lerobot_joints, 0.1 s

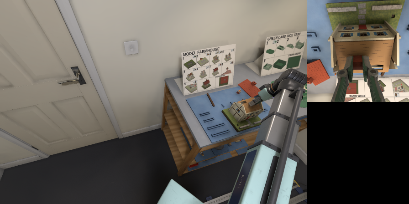R joints 0 100 110 110 10 -91 -52, 752 37 989, 14 17 -97, -80 60 -1, 17. Torso joints 605. Base. Camera 17 215 1590, 51 38 -77, 59 -81 0
{"j1.pos": 0.2, "j2.pos": 99.8, "j3.pos": 109.5, "j4.pos": 109.5, "j5.pos": 10.1, "j6.pos": -91.4, "j7.pos": -52.2, "grip.pos": 18, "t1.pos": 605.0, "forward.pos": 0.0, "left.pos": 0.0, "turn_left.pos": 0.0}

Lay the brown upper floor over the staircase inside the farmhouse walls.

{"j1.pos": 0.3, "j2.pos": 99.3, "j3.pos": 110.0, "j4.pos": 110.0, "j5.pos": 10.3, "j6.pos": -91.4, "j7.pos": -52.2, "grip.pos": 10, "t1.pos": 605.0, "forward.pos": -0.1, "left.pos": 0.1, "turn_left.pos": 0.0}
